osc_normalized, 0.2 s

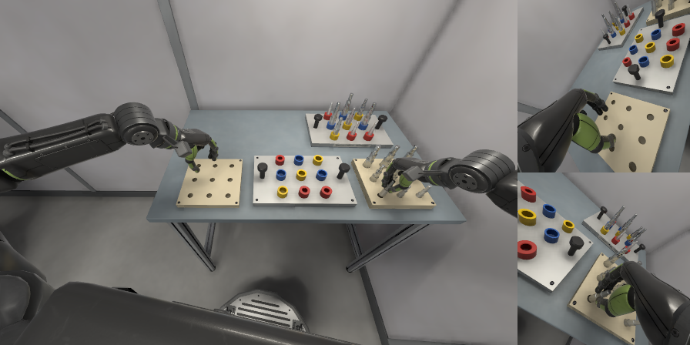R 497 -315 80, 0 0 -100, 98 22 0, 5, tips 15 35 124, 24 54 126, 6 56 125, -10 41 60, -21 41 54. L 448 244 127, 0 -1 -100, -90 43 -1, 46, tips 15 -16 124, 23 -78 126, 7 -77 125, -10 -41 66, -21 -39 59. Base. Camera 98 13 551, 62 12 -77, 18 -98 0

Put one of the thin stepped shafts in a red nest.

[0.027, 0.091, 0.226, 0.001, -0.001, 0.007, 1.00, 0.004, 0.013, -0.001, 0.000, 0.000, 0.000, 0.000, 0.000, 0.000, 0.000, 0.006, -0.006, 0.000, 0.003, -0.007, -0.002, -0.002, 0.001, 0.000, 0.000, 0.000, 0.04, 0.000, 0.000, 0.000, 0.000, 0.000, 0.000, 0.000, 0.000, 0.000, 0.000, 0.000, 0.000, 0.000, 0.000, 0.000, 0.000, 0.000, 0.000]
